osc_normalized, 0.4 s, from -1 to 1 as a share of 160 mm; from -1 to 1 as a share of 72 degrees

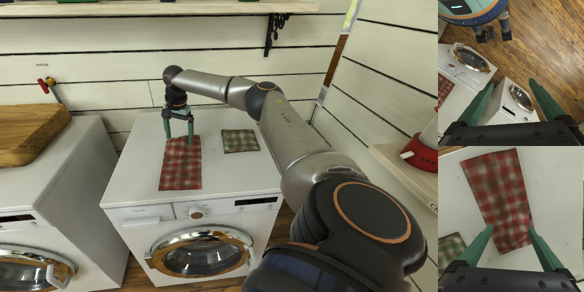R 562 -416 933, 7 2 -100, 92 38 7, 78. L 368 162 1182, 0 0 -100, 0 100 0, 80. Camera 93 -67 1360, 49 -60 -63, -78 -63 0

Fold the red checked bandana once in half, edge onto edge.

[0.257, -0.215, -0.013, 0.020, -0.049, -0.299, -0.94, 0.000, 0.000, 0.000, 0.000, 0.000, 0.000, -1.00]
